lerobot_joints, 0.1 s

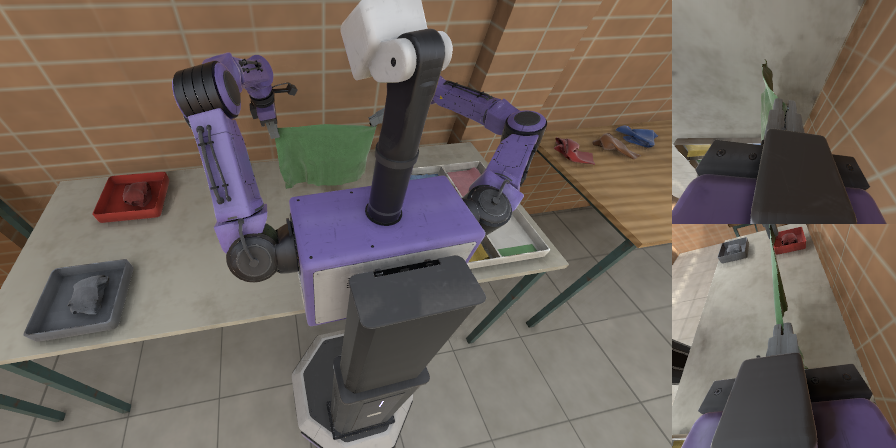R joints 109 52 66 78 7 -78 -62, 585 -173 1099, 2 88 -47, 100 -3 0, 2. L joints 148 8 16 84 8 -66 119, 591 163 1090, 16 -14 -98, 99 -3 17, 6. Torso joints 754. Base. Camera -306 190 1667, 63 -17 -76, -23 -97 3
{"right_j1.pos": 109.4, "right_j2.pos": 52.5, "right_j3.pos": 66.0, "right_j4.pos": 78.4, "right_j5.pos": 7.2, "right_j6.pos": -77.7, "right_j7.pos": -61.5, "right_grip.pos": 2, "left_j1.pos": 147.6, "left_j2.pos": 7.5, "left_j3.pos": 16.5, "left_j4.pos": 83.8, "left_j5.pos": 7.6, "left_j6.pos": -65.6, "left_j7.pos": 119.1, "left_grip.pos": 7, "t1.pos": 754.3, "forward.pos": 0.0, "left.pos": 0.0, "turn_left.pos": 0.0}

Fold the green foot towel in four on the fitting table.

{"right_j1.pos": 107.1, "right_j2.pos": 48.7, "right_j3.pos": 66.3, "right_j4.pos": 71.8, "right_j5.pos": 9.0, "right_j6.pos": -80.2, "right_j7.pos": -62.6, "right_grip.pos": 0, "left_j1.pos": 143.7, "left_j2.pos": 6.8, "left_j3.pos": 16.0, "left_j4.pos": 81.4, "left_j5.pos": 6.1, "left_j6.pos": -61.4, "left_j7.pos": 116.9, "left_grip.pos": 8, "t1.pos": 754.4, "forward.pos": 0.2, "left.pos": 0.0, "turn_left.pos": 0.0}
